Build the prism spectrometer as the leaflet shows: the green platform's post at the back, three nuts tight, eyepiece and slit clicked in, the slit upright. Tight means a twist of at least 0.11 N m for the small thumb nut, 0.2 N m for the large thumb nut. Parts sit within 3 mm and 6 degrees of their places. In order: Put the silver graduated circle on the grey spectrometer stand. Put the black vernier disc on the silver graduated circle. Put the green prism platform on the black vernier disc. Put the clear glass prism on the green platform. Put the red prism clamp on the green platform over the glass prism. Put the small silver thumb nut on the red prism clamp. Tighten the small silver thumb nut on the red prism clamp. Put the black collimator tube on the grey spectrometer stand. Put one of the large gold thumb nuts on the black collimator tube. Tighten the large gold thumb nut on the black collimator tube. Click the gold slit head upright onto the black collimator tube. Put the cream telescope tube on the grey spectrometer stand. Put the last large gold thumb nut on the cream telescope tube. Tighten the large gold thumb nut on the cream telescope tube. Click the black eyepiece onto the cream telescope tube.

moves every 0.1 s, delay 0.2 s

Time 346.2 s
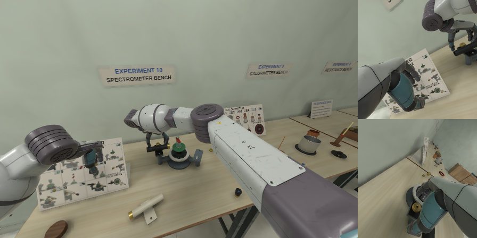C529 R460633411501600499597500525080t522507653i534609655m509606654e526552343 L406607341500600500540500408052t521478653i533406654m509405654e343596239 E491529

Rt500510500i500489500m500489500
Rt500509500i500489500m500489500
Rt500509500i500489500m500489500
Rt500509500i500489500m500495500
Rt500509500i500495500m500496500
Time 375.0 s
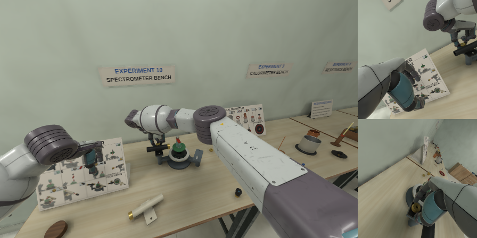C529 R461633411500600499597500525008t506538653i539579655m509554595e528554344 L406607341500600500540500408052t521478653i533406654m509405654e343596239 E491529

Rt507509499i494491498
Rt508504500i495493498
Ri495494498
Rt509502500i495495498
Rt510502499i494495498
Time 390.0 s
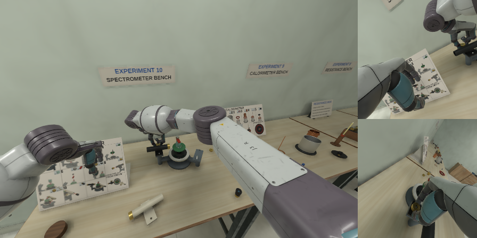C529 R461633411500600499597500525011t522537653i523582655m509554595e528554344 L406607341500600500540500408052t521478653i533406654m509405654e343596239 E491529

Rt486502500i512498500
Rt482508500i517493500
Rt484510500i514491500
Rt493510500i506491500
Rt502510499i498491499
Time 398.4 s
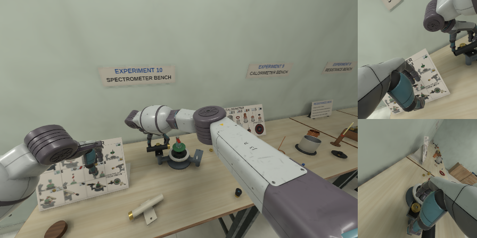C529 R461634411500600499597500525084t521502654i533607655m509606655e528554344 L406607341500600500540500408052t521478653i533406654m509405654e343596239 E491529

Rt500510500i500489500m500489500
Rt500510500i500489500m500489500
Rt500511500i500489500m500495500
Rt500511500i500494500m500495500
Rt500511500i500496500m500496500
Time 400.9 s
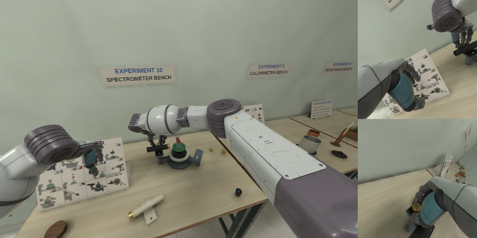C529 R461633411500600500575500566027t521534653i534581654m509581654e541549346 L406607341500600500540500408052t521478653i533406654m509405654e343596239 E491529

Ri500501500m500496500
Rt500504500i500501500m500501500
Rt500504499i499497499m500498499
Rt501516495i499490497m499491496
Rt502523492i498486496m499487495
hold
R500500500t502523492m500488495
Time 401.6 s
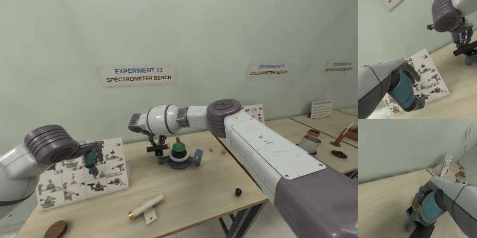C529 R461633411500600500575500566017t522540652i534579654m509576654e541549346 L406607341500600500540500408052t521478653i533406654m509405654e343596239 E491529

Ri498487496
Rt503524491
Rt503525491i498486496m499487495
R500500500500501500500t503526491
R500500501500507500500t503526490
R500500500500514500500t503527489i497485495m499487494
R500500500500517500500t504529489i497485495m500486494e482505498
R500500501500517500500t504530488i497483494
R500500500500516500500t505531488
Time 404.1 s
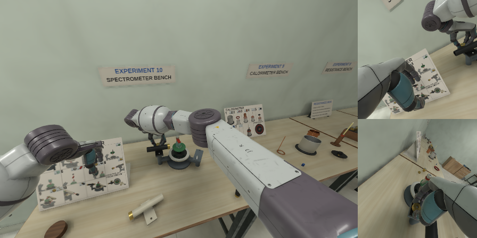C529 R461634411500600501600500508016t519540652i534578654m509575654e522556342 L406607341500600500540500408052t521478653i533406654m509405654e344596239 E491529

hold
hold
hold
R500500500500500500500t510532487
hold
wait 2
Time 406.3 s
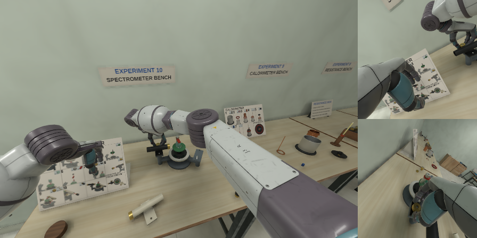C529 R461634411500600501600500506030t520533653i534585655m509582654e521557342 L406607341500600500540500408052t521478653i533406654m509405654e343596239 E491529

Rt500500501i500497500
R500500500500499500500
R501500500500495500500m500499500
R501500500499489500500
R501499500499485500500
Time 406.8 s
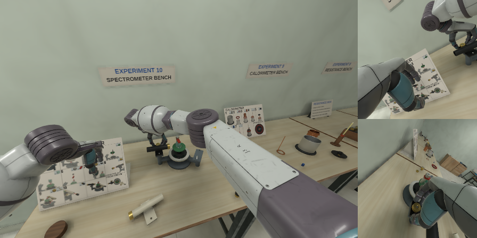C529 R461634411500600501600500508037t521529653i534586655m509587654e523556342 L406607341500600500540500408052t521478653i533406654m509405654e343596239 E491529

R501500499500483500500
R501500499500482500500
R500500500500482500500e518490504
R500499501500482501500
R500500500500482501500
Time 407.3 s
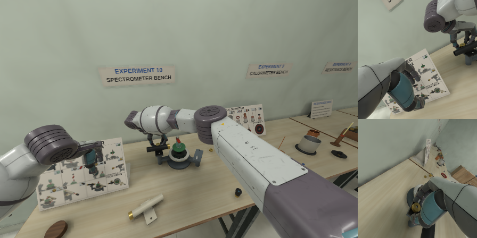C529 R461634411501600500593499537036t521529654i534586655m509586654e531552345 L406607341501600500540500408052t521478653i533406654m509405654e343596239 E491529

R501501499499482500500
R501500500499483500500
R500499501500484501500e517491502
R500499500500486501500
hold
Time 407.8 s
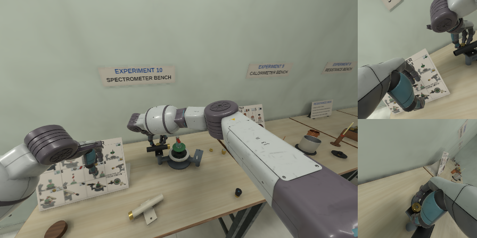C529 R461633411501600500576500565036t521529654i534586655m509586654e541548346 L406607341501600500540500408052t521478653i533406654m509405654e343596239 E491529

R500501500500498500500
Rt500501500m500501501
Rt500505500i500496500m500497501
Rt500506500i500495500m500496500
Rt500506500i500495500m500494500
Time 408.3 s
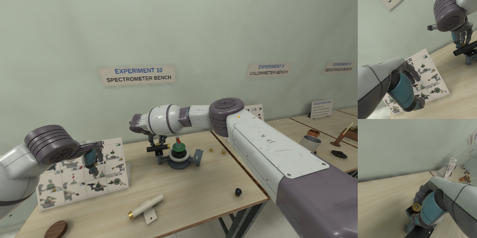C529 R461633411501600500569500572036t521530654i534586655m509587655e543548346 L406607341500600500540500408052t521478653i533406654m509405654e343596239 E491529

Rt500505500i500495500m500494500
Rt500505500i500495500m500495500
Rt500505500i500499500m500494500
Rt500500499m500494500
Rt501508498i499494499m500497499
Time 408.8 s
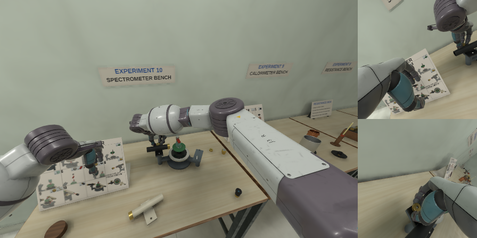C529 R461633411501600500569500572021t521537654i534579655m509578655e543548346 L406607341500600500540500408052t521478653i533406654m509405654e343596239 E491529

Rt502521493i498488496m500492495
Rt503528491i498485496m499489494
Rt503526491
hold
Ri498486495
hold
Rt503527490i497484495m500489495
R500499500500505500500t503531488i497483494m500487494
R500499500500512500500t504535486i496481493m500485493
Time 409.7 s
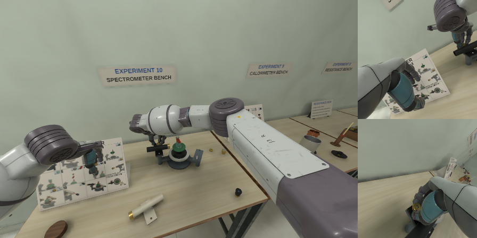C529 R461634411501600500569500572017t521540653i535578655m508576654e543548346 L406607341500600500540500408052t521478653i533406654m509405654e343596239 E491529

R500500500500516500500
R500500500500517500500m500487494
R500499500500516500500t505528490i497484495m500490496e483504498
R501499500500515499500t507528490i497485495
R501499499500514499500t509531488i497483494m499487494
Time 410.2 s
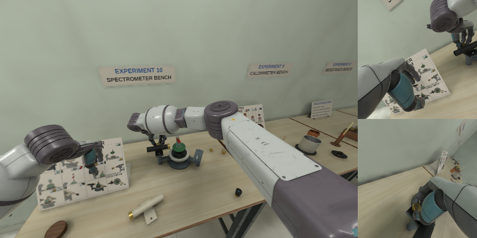C529 R461634411500600500585500553015t518541653i534577654m509575654e536551345 L406607341500600500540500408052t521478653i533406654m509405654e344596239 E491529

R501499499500513500500t511535486i496482494m499485493
R501499499500511500500
R501499499500510500500t512534486
R501499499500508500500t513534486i495483493
hold
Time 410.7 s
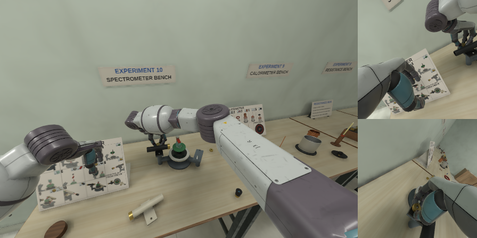C529 R461633411500600500594500533015t516541653i535576655m508576654e529554344 L406607341500600500540500408052t521478653i533406654m509405654e344596239 E491529

hold
hold
Rt515534486i496481493
hold
hold
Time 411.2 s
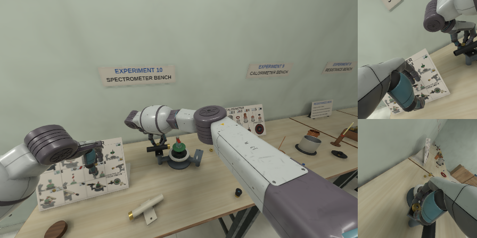C529 R461633411500600500596500529015t517541653i534578655m509574653e529554344 L406607341500600500540500408052t521478653i533406654m509405654e343596239 E491529

Rt513535485i497479492m499489495
hold
Ri496478492m500493497
hold
hold
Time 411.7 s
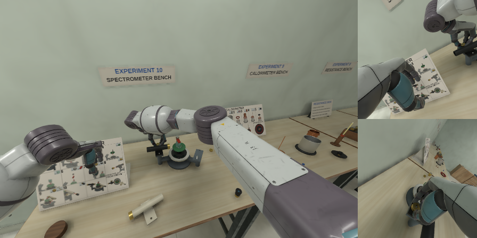C528 R461633411500600500596500528013t519541653i535579655m508570652e529554344 L406607341500600500540500408052t521478653i533406654m509405654e343596239 E491529

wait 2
R500500501
hold
R500500501i496476491
hold
R500500500
hold
R500500501t512534486m500495498
hold
R500500500
hold
Ri494475490m500496498
hold
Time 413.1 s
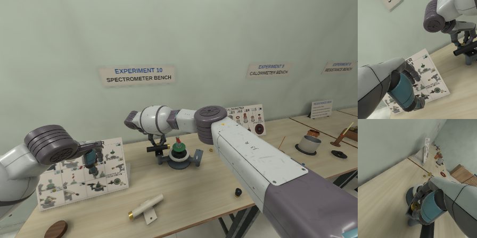C529 R461634410500600500596500528012t521542653i536580655m508570652e529554344 L406607341500600500540500408052t521478653i533406654m509405654e343596239 E491529

Rt510527490i495479493m500497499
Rt504511497i499491498m500499500
Rt500499500i501500500m500501500
Ri501500500
Ri501500500m500501500
Rt501500500i500500499m500501500
Rt501498499i500502499m500503500
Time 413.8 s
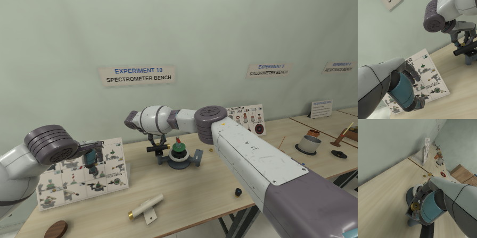C529 R461634410500600500596500528017t520539653i536582656m508571652e529554344 L406607341500600500540500408052t521478653i533406654m509405654e343596239 E491529

Rt501493500i499506499m500509501
Rt501490500i499508500m501515502
Rt501493501i498504500m501514502
Ri499500500m501506501
Ri499497500
R500500500500499500500i500497500
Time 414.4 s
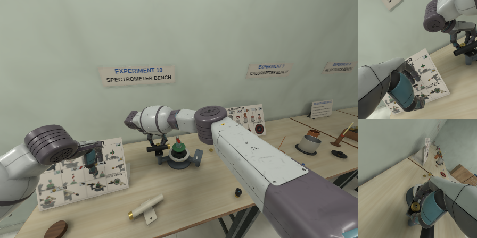C529 R461634410500600500596500528037t521530653i534589655m509586654e529554344 L406607341500600500540500408052t521478653i533406654m509405654e343596239 E491529

R500500502500495500500t500501500
R501499504500490500500i500499500
R501499503500487500500
R500499501500485500500
R500500500500484500500
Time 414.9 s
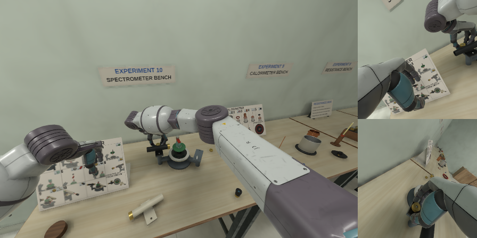C529 R461633411500600500593500538034t522531653i534585655m509585654e532553344 L406607341500600500540500408052t521478653i533406654m509405654e343596239 E491529

R500500500500483500500m500500501e517491503
R500501500499483501500
R500500501500484501500
R500500501500485501500
R500500500500487500500
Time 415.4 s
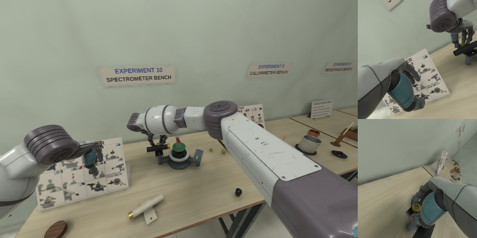C529 R461633411501600499577500564034t522531653i534585655m509586655e541549346 L406607340501600500540500408052t521478653i533406654m509405654e343596239 E491529

R500500500500492500500
hold
hold
Rt500502500i500498500m500498500
Rt500505500i500495500m500494500
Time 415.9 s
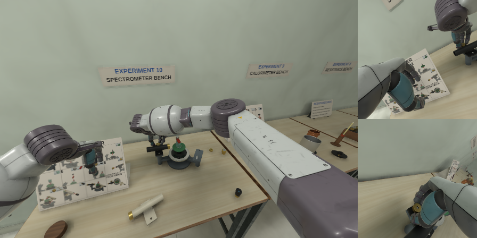C529 R461633411501600500566500575034t522531653i534585655m509586655e544548346 L406607340500600500540500408052t521478653i533406654m509405654e343596239 E491529

Rt500505500i500495500
Rt500505500i500495500m500494500
Rt500504500i500494500m500494500
Rt500504500i500495500m500499500
Rt500504499i499497499m499496498
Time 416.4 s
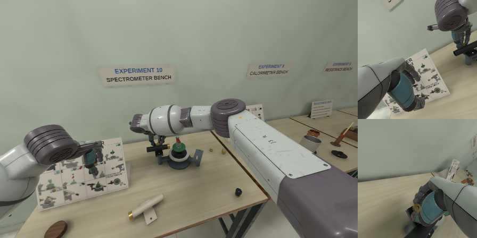C529 R461633411501600500566500575022t522537654i534579655m510579655e544548346 L406607340500600500540500408052t521478653i533406654m509405654e343596239 E491529

Rt501517495i498493497m499491496
Rt502526491i498488496m499486494
hold
Ri498487496
R500499500500501500500i498488496
R500499500500507500500e492499499
R500499500500514500500
R500499500500517500500
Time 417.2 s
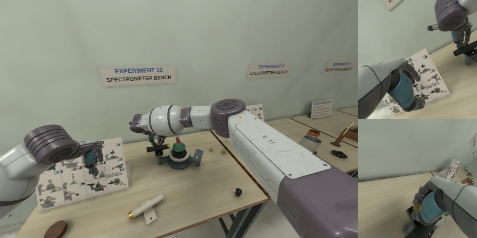C529 R461633411501600500567500574017t522539653i534577654m509577654e543548346 L406607340500600500540500408052t521478653i533406654m509405654e343596239 E491529

R500499500500517500500
R500499500500515500500t505527491i497487496m499485494
R501499499500512499500t507530489i497486495m499483493
R501499499500507499500t509534486i497485494m499481491
R500500499500503500500
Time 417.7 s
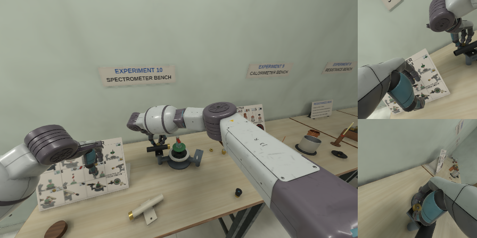C529 R461633412500600500585500552017t517539653i534575654m509578655e535552345 L406607341500600500540500408052t521478653i533406654m509405654e343596239 E491529

Rt510534486
R501499499t511534487
hold
hold
R500499499500507500500e492499499
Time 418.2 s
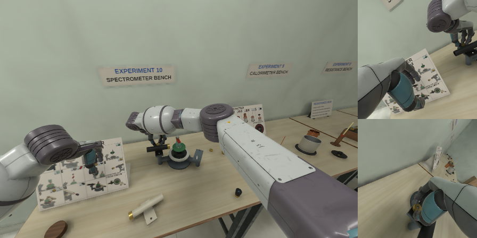C529 R461634412500600500587500549016t517540653i534575654m510578655e534553345 L406607341500600500540500408052t521478653i533406654m509405654e343596239 E491529

R500499499500513500500t512534486
R500499499500514500500
R500499499500514500500
hold
R500499499500504500500t515534486m497480491
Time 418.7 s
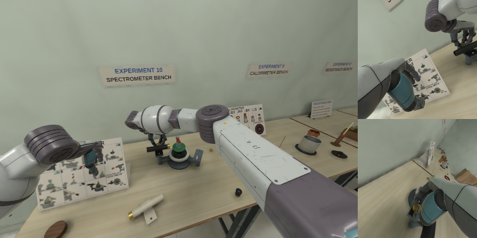C529 R461634412500600500595500532016t516540652i535575654m510578655e529554344 L406607341500600500540500408052t521478653i533406654m509405654e343596239 E491529

hold
hold
Rt515533486i496483494m500484493
hold
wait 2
Rt516533486i495482493
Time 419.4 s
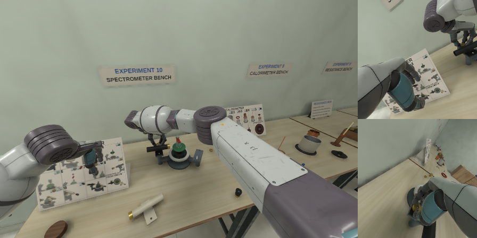C529 R461633411500600500595500530015t518541652i535576654m508576654e528555344 L406607341500600500540500408052t521478653i533406654m509405654e343596239 E491529

R501498501
hold
hold
R500500500500500500500
hold
Rt516534486
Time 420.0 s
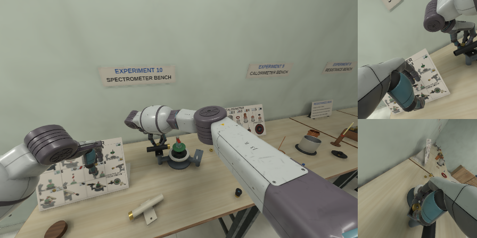C529 R461633411500600500595500530015t519540652i535576654m508576654e529554344 L406607341500600500540500408052t521478653i533406654m509405654e343596239 E491529

hold
R500500500500500500500
hold
hold
hold
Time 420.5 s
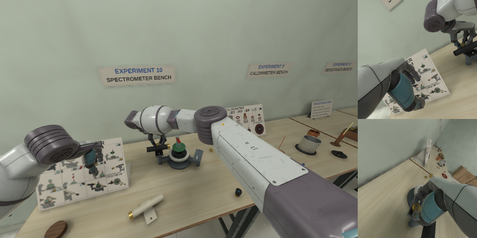C529 R461634411500600500595500532015t520540653i535577654m508575654e529554344 L406607341500600500540500408052t521478653i533406654m509405654e343596239 E491529

Rt512525491i497486495m500489495
Rt504507498i499496499m500497499
Rt500499500i500501500m500501500
hold
Rt501500500m500501500
Rt501500500i500501500
Rt501498500i500503500m500503500
Rt502493500i499507500m500508500
Rt502488500i498511500m501513500
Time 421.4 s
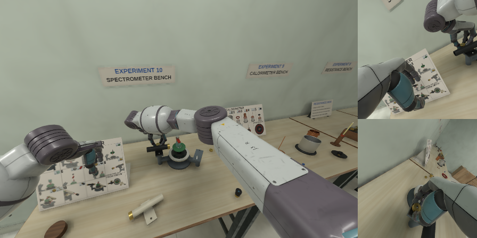C529 R461633411500600500595500531021t519537653i535579655m508577654e529554344 L406607341500600500540500408052t521478653i533406654m509405654e343596239 E491529

Rt502490500i499509500m501510500
Rt501495500i499504500m501505500
hold
Ri500499500
hold
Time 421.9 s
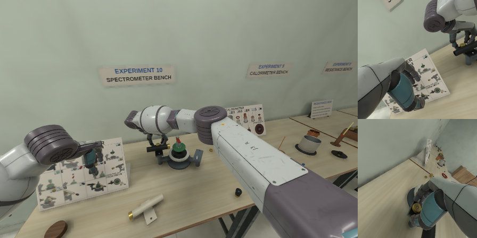C529 R461634411500600500595500531043t521526653i534589655m509590654e529554344 L406607341500600500540500408052t521478653i533406654m509405654e343596239 E491529

hold
hold
hold
R500500500500501500500
R500501500500502500500
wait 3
R500495500 L493497502500502500500
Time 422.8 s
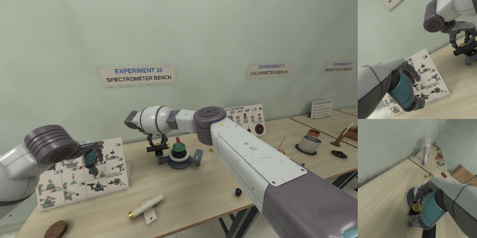C529 R461634411500600500596500529043t521526653i534589655m509590654e528555344 L406607341500600500540500408052t521478653i533406654m509405654e343596239 E491529

R501489501 L484493504500505500500
R504479503501499501500 L471486508500509500500
R510473505503498503500 L461480510500512500500
R520470510506495506500e542478507 L456475512500513500500
R531472514508492509500e557477506 L455474512501514500500
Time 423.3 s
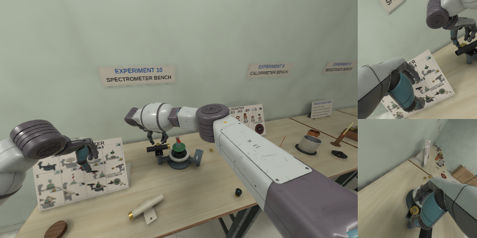C529 R463626413498600502595501531043t521526653i534589655m509590654e534550345 L395601344500600499529499404052t521478653i533406654m509405654e339589233 E491529

R540475518509491510500e568481503 L454475513501514500500
R544478520510491511500e573486499 L453476513501514500500
R546486519510490512500e575493494 L452481514500514500500
R547486519511490512500e576496489 L450483514500514500500
R549488518511490512500e575499483 L450486514500514500500
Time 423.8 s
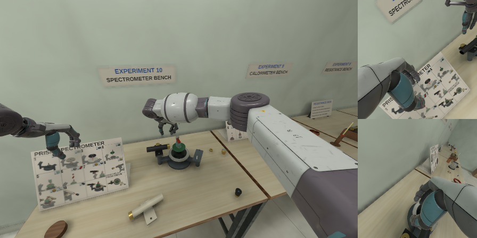C528 R482613423479596518588510547043t521526653i534589655m509590654e568542346 L370589351500600499502499400052t521478653i533406654m509405654e333577226 E491529

R551495515510490512500e573505479 L455492513500513500500
R552497514511490512500e571508474 L466494510500510501500
R553500512511490512500e569512470 L478497506500506501500
R554504510511490512500e566515466 L490499503
R554507507512490512500e562517463
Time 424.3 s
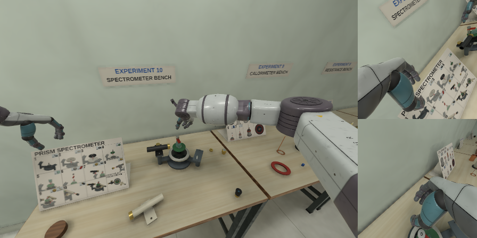C529 R508609431456584530574516565043t522526653i534589655m509590654e606544334 L349584357500600500481500402052t521478653i533406654m509405654e334576230 E491529

R554510505512490512500e557518460 L500500500500500501500
R554514503511490512500e552519459
R553516501511490512500e546520459
R552520499512490512500e540521460
R551521498512490513500e533521462
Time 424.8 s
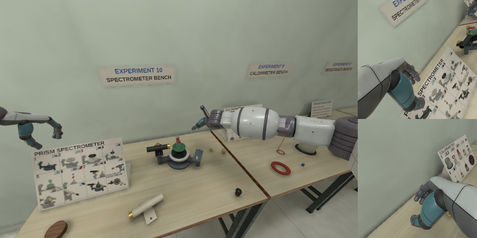C529 R535614434434567535557514581043t522526653i534589655m509590654e635553313 L348584357500600500481500402052t521478653i533406654m509405654e334576230 E491529

R549523497511491512500e526523465
R543521496510492511500e519523471
R536520496508493509500
R532520496507494508500
R531520495507494507500
